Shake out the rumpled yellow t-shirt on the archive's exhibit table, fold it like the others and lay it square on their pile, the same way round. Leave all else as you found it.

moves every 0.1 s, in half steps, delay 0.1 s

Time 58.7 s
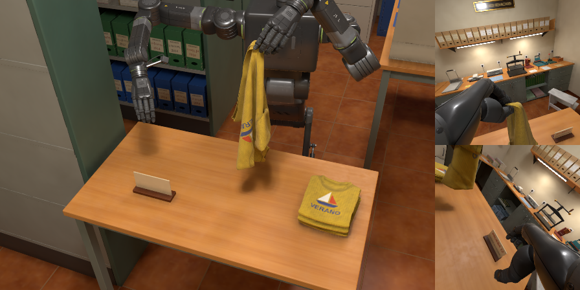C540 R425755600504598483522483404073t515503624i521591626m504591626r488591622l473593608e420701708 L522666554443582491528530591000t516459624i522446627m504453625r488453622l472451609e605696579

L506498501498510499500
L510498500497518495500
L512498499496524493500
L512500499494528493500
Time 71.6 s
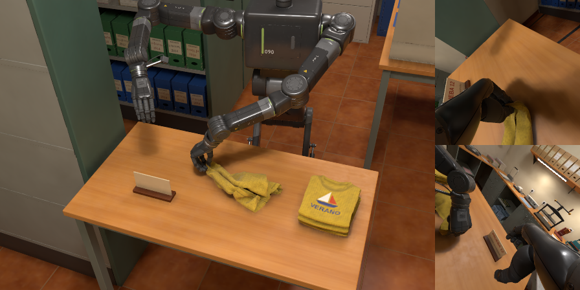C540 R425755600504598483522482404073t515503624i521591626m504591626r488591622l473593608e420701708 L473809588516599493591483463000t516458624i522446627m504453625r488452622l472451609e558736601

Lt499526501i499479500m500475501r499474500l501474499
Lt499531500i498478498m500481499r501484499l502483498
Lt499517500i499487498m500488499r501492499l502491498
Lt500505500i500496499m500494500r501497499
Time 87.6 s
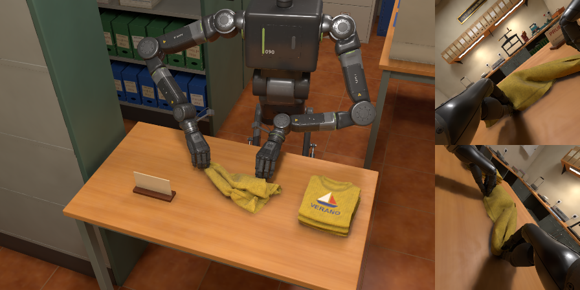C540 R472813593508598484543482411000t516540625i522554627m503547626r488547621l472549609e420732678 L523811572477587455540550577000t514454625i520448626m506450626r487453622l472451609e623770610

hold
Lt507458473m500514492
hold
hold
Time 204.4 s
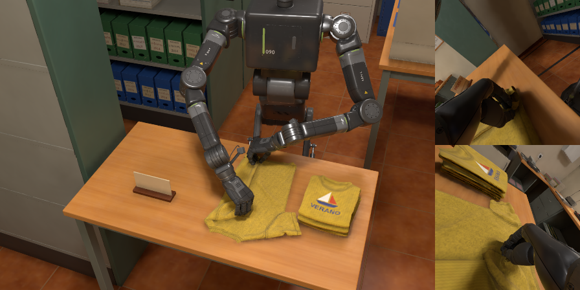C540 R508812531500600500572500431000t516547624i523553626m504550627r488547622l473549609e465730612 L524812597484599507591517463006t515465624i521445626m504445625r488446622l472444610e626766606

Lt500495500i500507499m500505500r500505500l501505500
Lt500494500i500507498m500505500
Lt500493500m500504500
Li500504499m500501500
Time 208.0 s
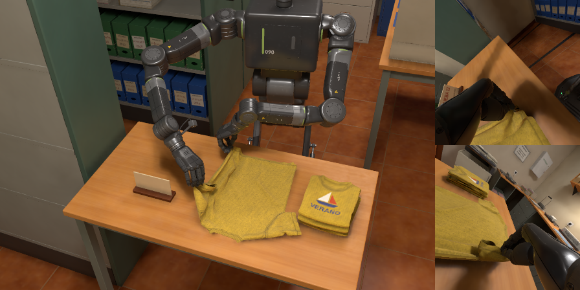C540 R467793549516597482564476427000t516547624i523553626m504550627r488547622l473549609e429724643 L496804608511599495592488462000t513449621i522454624m503449628r488453622l473451610e591760599

R465534517492504494500 L478518511496500493500e465474490
R472530513493502496500 L485516508497500495500e470472489
R482522511495502497500 L489512507499500496500e478482495
R493510506
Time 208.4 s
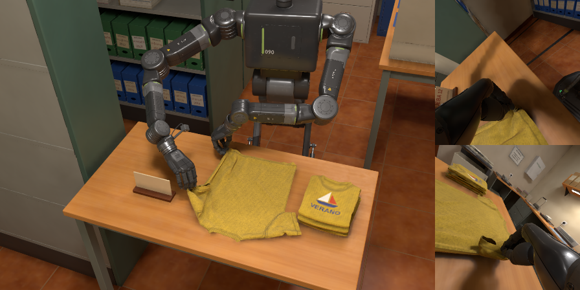C540 R460800551519595477561470427000t516547624i523553626m504550627r488547622l473549609e428732649 L492808610516599494591483463000t513449621i522454624m503449627r488453622l473451610e583755598

hold
R502496501
R502496501
hold
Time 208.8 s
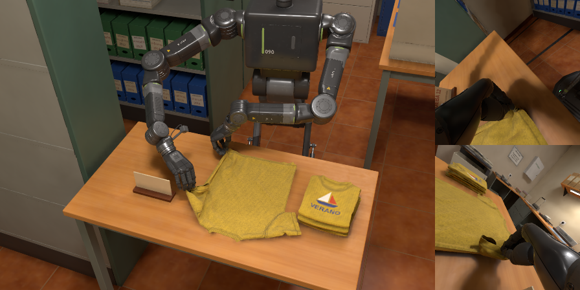C540 R460800552519595476561469427000t516547624i523553626m504550627r488547622l473549609e428732650 L492808610516598494591483462000t513449621i522454624m503449628r488453622l473451610e583755598

hold
hold
R506496501
hold
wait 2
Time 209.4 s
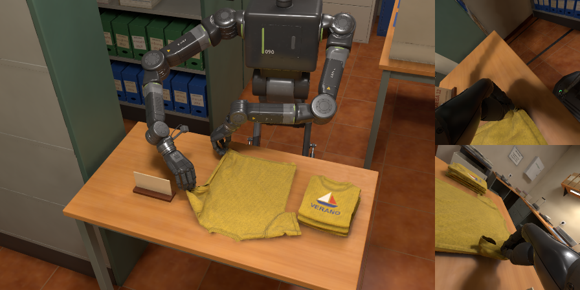C540 R460800552519595477561470427000t516547624i523553626m504550627r488547622l473549609e428732650 L492808610516599494591483462000t513448621i522454624m503449628r488453622l473451610e583755598

hold
R508490498 L504494499500498502500e502494493
R516482496503498503500 L510490498501498504500e512492489
R525470492505496505500 L515486494502498510500e526494488
R534464488508496506500 L519484495505498511500
R541464484510496508500 L523484492505498513500
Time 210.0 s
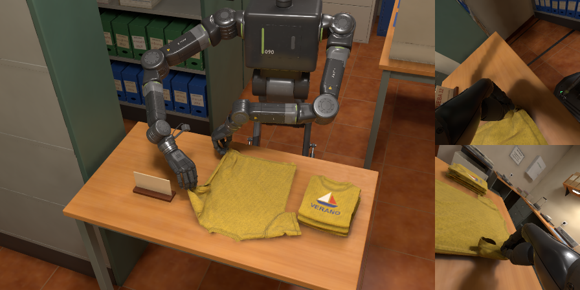C540 R462798551518596478562472427000t516547624i523553626m504550627r488547622l473549609e428730648 L493807609513599494592486463000t513448621i522454624m503449628r488453622l473451610e586754596

R545468483511496510500 L525486494506498515500
R547472482511494510500 L525488492506498515500
R549476482509494510500 L525490494506498515500
R553480481509492510500e527468448 L527490491506498515500
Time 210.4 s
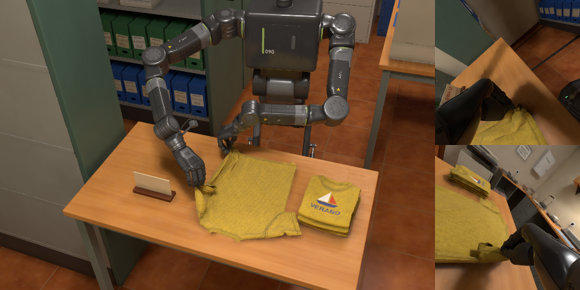C540 R470792547513598485566480427000t516547624i523553626m504550627r488547622l473549609e430723641 L497805608504600498593496464000t513448621i522454624m503449628r488453622l473451610e594756595

R553484481511492510500 L527492491506498515500
R555488480511492510500 L529494493506498515500
R555494480508494508500 L527496493506498515500
R555502480506494509500 L527500493506498515500
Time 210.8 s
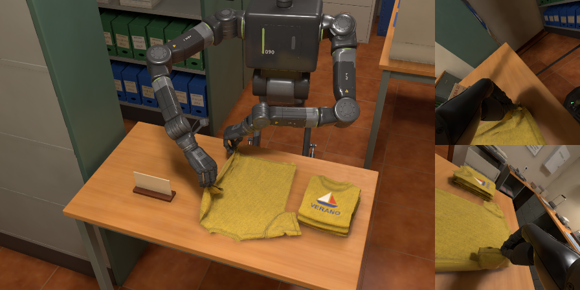C540 R480789544507599493571489430000t516547624i523553626m504550627r488547622l473549609e435717631 L501803606494600502594506465000t513448621i522454624m503449628r488453622l473451610e604758596

R553508481506492507500 L527506491506498515500
R553514481506492507500 L525508492506498515500
R553518481506492507500 L525510494506498515500
R552522483506494507500e550506459 L523510494506498515500
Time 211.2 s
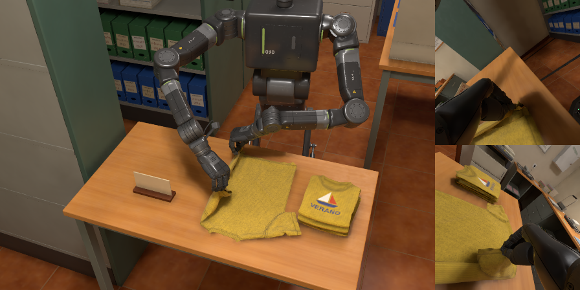C540 R490791540503600497574496433000t516548623i523553626m504551627r488547622l473549609e443717623 L506804605484599506593517467000t513448621i522454624m503449628r488453622l473451610e612761598

R548524484506494507500 L523510494506498515500
R544528485503496505500 L521510495505498513500
R540536488503496505500 L519514495503498512500
R536540489503496505500 L516516496503498512500
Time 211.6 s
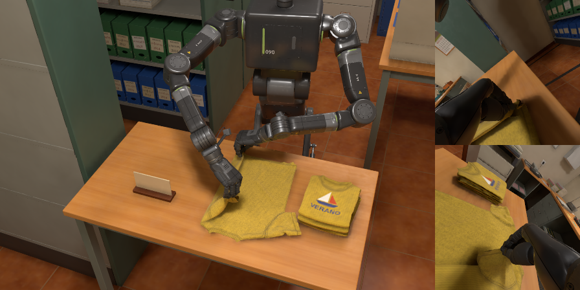C540 R499796536499600501577502436000t516549623i523553626m504551627r488547622l473549609e453719616 L510806603474596509591527469000t513448621i522454624m503449628r488453622l473451610e619763601

R531542491503496505500 L514518497503498512500
R525544492501496504500 L510518500504500509500
R519542493501496504500 L508518500502500508500
R514534497 L504514501
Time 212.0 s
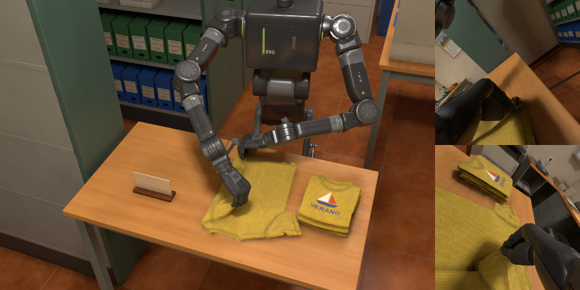C540 R505805534496600504579506438000t516549623i523553626m504551627r488547622l473549609e462725612 L512810603467594511589535471000t513448621i522454624m503449628r488453622l473451610e623766605

R508524498 L504510501501500504500
R502512501
R500504502
hold
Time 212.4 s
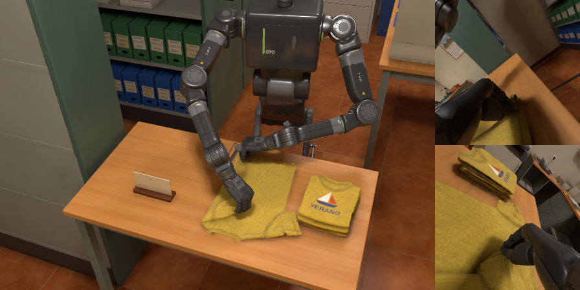C540 R506811533495600504579507439000t516549623i523553626m504551627r488547622l473549609e466730611 L513812602464593512588538471000t513448621i522454624m503449628r488453622l473451610e624767607

hold
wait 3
R499496502
hold
hold
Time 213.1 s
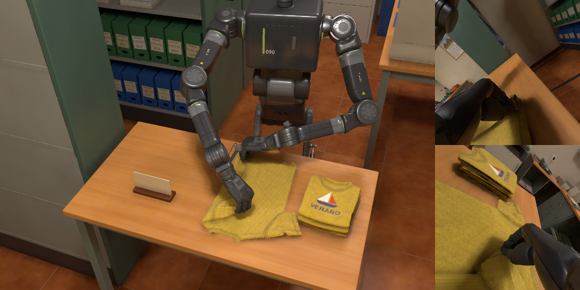C540 R506811533494600504579507439000t516549623i523553626m504551627r488547622l473549609e466730611 L513812602464593512588537471000t513448621i522454624m503449628r488453622l473451610e624767607

hold
Rt505537475l500501500 L500494502t508467478
Rt503526484i497483491m501490493r499504500l499505501 L500492502t506478487i497513493m502510493r500496500l499496500
Rt500501497i498498497m500505498r499512501l499512501 L500492500t503502499i500495501m501496498r500489501l499492500
Rt499482501i500509499m501513500r500515501l499517501 Lt502519503i500486501m501487500r500487500l499486500
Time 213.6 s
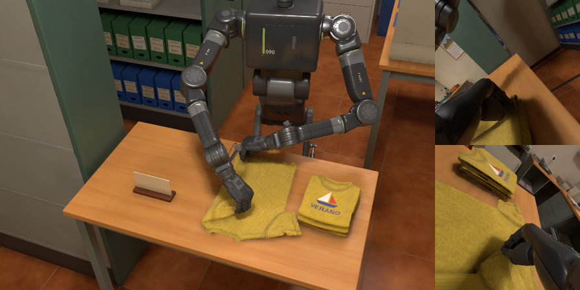C540 R506810533494600504579507439000t515549622i519557626m502552626r487551622l472554610e466730611 L512811602464593512588537471000t514448621i523452625m504447627r487449622l472448610e624767606

Rt500478502i502510499m501514499r501510499l500513500 Lt502524504i499484501m501487499l500489500
Rt500477503i501510500m502512499r501508499 Lt503526504m501490498r500492499l500494499
Rt500490501i500505500m501504499l501503499 Lt501511501m500498498l501495500
Rt500499500i500501500 Lt500502500i499498500
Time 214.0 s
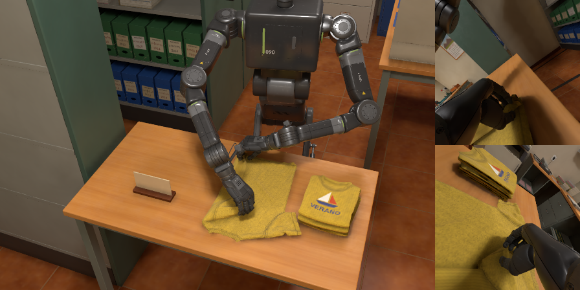C540 R506810533494600504579507439025t515526624i521566625m505567625r488564621l472567609e466730611 L512811602464593512588537471023t516473624i522437626m504434625r487437622l472437609e624767606

Ri500499500m499498500 Lt499497500l500497500
Rm499498500
Rt500505500m500499500r500496500l500496500
Rt500509498i500497499m500499499
Rt501513497i500495499m500498499l500496500
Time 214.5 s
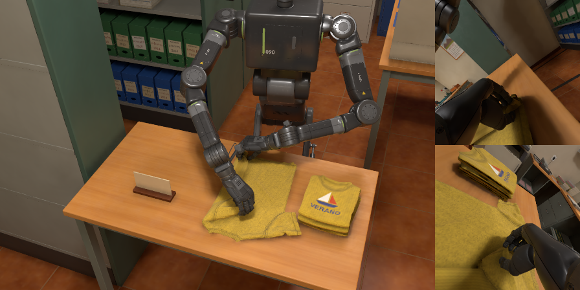C540 R506810533494600504579507439019t515530624i521565625m504565625r488563621l472566609e466730612 L512811602464593512588537471019t515470624i521436625m504436625r487436621l472434609e624767606

Rt501508498r500498500l500497500
Rt500501500i500499500
Rt499497501r500498500l500498500
R500496502t499496501 Lt500503500i500497500m500498500r500497500l500497500
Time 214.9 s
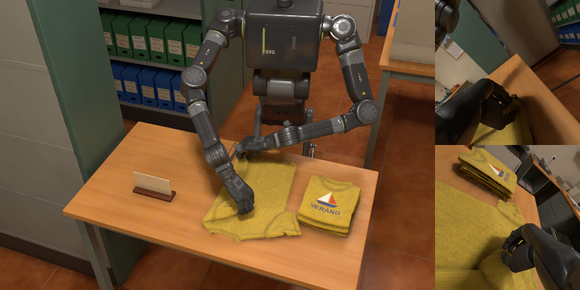C540 R506810533494600504579507439008t516539622i521560624m504563624r488560621l472562609e466730612 L512811602464593512588537471019t515470624i521436625m504436625r487436621l472434609e624767606

R500484502t500495501i500502501m500501501r500501500l500501500 L502488501t500505500i500495500m500495500r500495500l500495500
R500468502t500492502i500505501m500503501r500506500l500506500e491474496 L504476501r500495500
R501450504t500489502i500507501m500505501r500509500l500510500 L510460498
R502440508m500505500r500508500 L515450494500498498500
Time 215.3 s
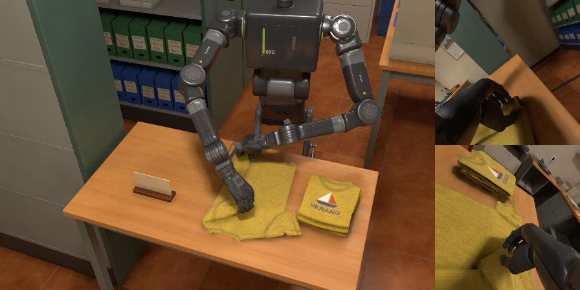C540 R506806534494600504579507439020t515530624i521565625m504566625r488565621l472567609e464725611 L513808602464593512588538471028t515475624i521432625m504431625r487431622l472429609e625766605

R499440515t500495500 L523444484499496494500
R495444520500500498500 L530446478498492492500
R489452530499498496500i500501500 L540450468498490490500e533460475
R482456537497498497500 L548452460498490490500
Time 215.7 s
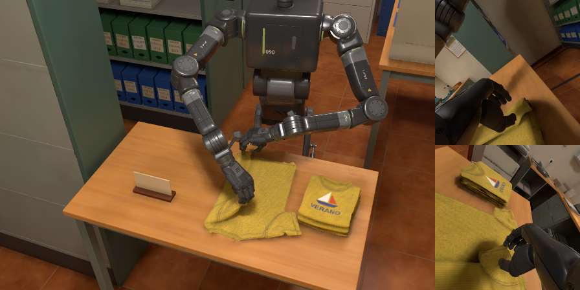C540 R505795537495600503579505439028t515525624i521568626m504569625r488569621l472571609e456718614 L519798598468594509591533475029t515475624i521431625m504431625r487431622l472429609e631760602

R481460548497500497500e446458532 L558454449497490488500
R480462554 L562456444498490490500
R480466560499500496500 L565460437498490490500
R481472564 L564466435498492490500
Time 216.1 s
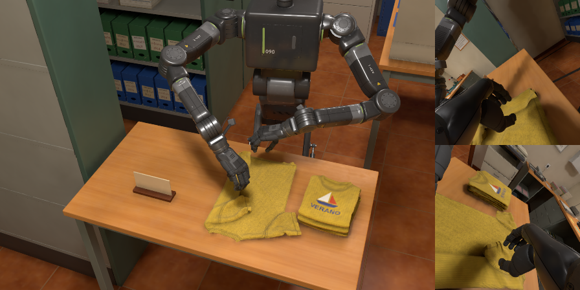C540 R502789545497600501579503439029t515525624i521569626m504569625r488569621l472571609e448711618 L529790588473596506594527480029t515475624i521431625m504431625r487431622l472429609e637753599

R485478565499500496500 L564468433497492488500
R491482564 L562472432497490488500
R497488564500498498500e467478535 L558476432499490488500
R505492563500496498500e473478531 L554480433500490490500
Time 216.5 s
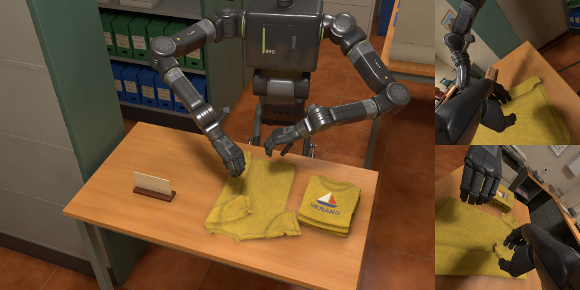C540 R499785557499600500579501439029t515525624i521569626m504569625r488569621l472571609e439707627 L541785575480598503597520485029t515475624i521431625m504431625r487431622l472429609e644746598

R513494563500492498500e481484523 L550482434500490490500
R522498565500488500500 L546484433499488488500
R531498569500486500500 L543484430499488488500
R536500572500484500500 L542488428499488488500
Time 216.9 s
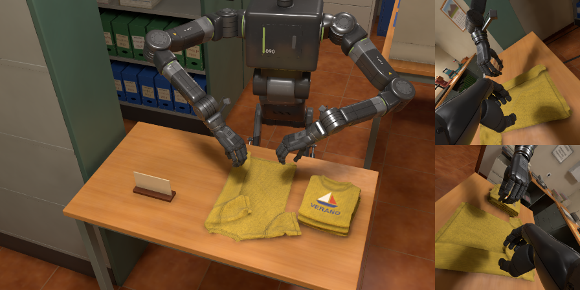C540 R502784569500600500583500444029t515525624i521569626m504569625r488569621l472571609e434703632 L551782562487599502599513493029t515475624i521431625m504431625r487431622l472429609e647741597

R541498575500484500500e494486510 L540488427497490488500
R547498577500486500500e500480502 L537488425497490488500
R550500578502486500500e503488497 L534492426500490490500e480478478
R553496574502486500500e500508500 L532492428500490490500e485480487
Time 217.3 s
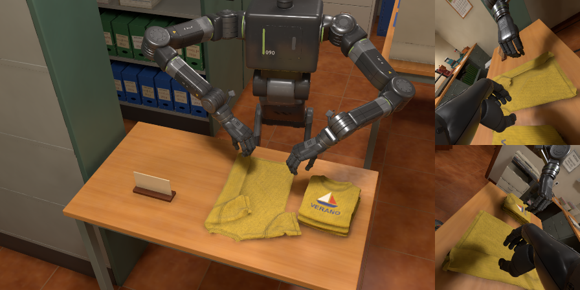C540 R511785585500600499589500454029t515525624i521569626m504569625r488569621l472571609e433700634 L560780545495600501600505501029t515475624i521431625m504431625r487431622l472429609e644737593

R543498559500490500500e498516500 L525494442498492492500e477480483
R532500546500494500500 L516498457498494492500
R517498527500496500500 L507496478
hold
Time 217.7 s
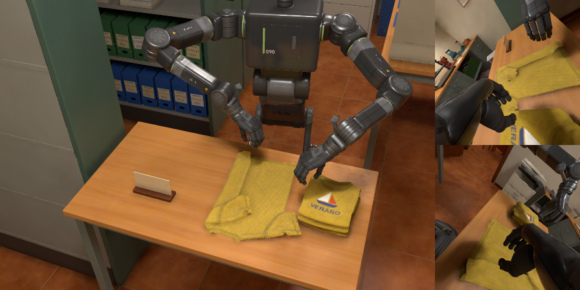C540 R518784594500600500591500458029t515525624i521569626m504569625r488569621l472571609e433702634 L564780536500600500600500505029t515475624i521431625m504431625r487431622l472429609e641734590

R503498503 L502498501
hold
hold
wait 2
Re498502500 Le500504498
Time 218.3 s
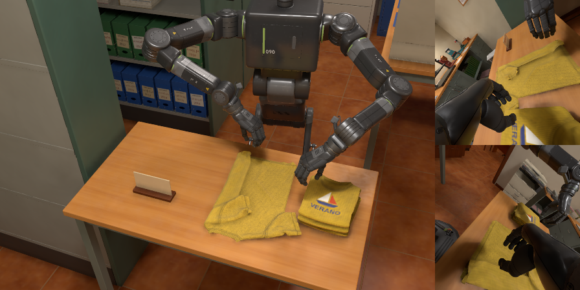C540 R518784595500600500591500459029t515525624i521569626m504569625r488569621l472571609e433702634 L564780535500600500600500505029t515475624i521431625m504431625r487431622l472429609e641734590

Re499506502 L500496502e501508496
Le501512496
R500496502e497508505 Le501512496
Re495510505 Le501514496
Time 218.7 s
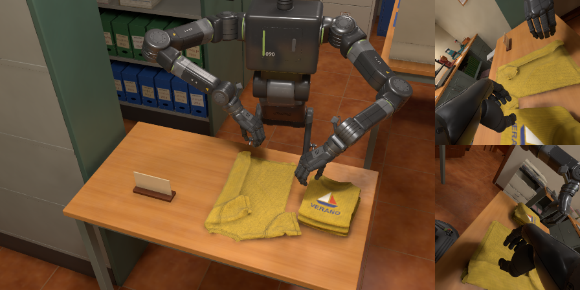C540 R518784595500600500591500459029t515525624i521569626m504569625r488569621l472571609e433703634 L564780535500600500600500505029t515475624i521431625m504431625r487431622l472429609e641736589

Re495514505 Le502516493
R500496502e495516505 Le502520493
Re493516506 L500496502e502522491
Re493518506 Le502524491
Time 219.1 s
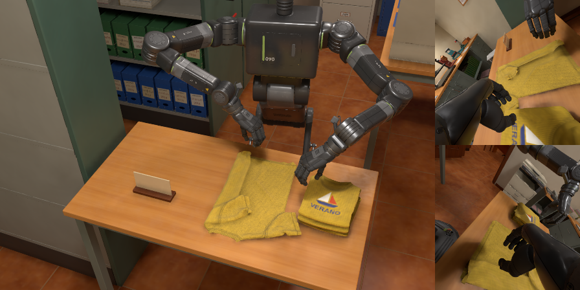C540 R518784595500600500591500459029t515525624i521569626m504569625r488569621l472571609e432705635 L564780535500600500600500505029t515475624i521431625m504431625r487431622l472429609e642738589

Re493522506 L499496502e503524489
Re493524506 L499496502e503526489
Re491526506 Le503528489
R500496502e493526506 Le503530489
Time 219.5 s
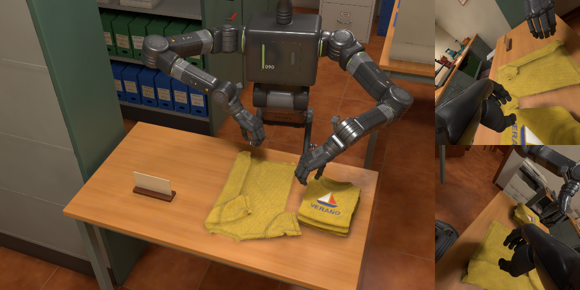C540 R518784595500600500591500459029t515525624i521569626m504569625r488569621l472571609e430711637 L564779535500600500600500505029t515475624i521431625m504431625r487431622l472429609e642745586

Re493526506 L500496502e503530487
Re493530504 Le503532485
Re491532504 Le503534485
Re493534504 Le500532484
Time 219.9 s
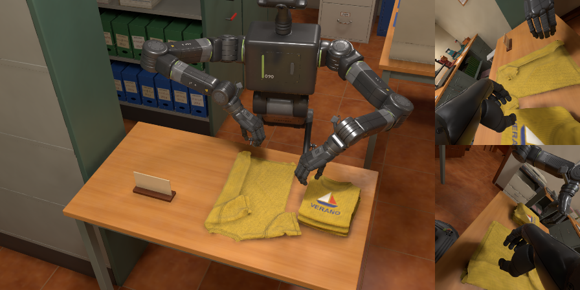C540 R518784595500600500591500459029t515525624i521569626m504569625r488569621l472571609e429715637 L564779535500600500600500505029t515475624i521431625m504431625r487431622l472429609e643749584

Re492532502 Le500532484
Re492534502 Le500532484
Re494534499 Le500532484
Re494534499 Le500532482
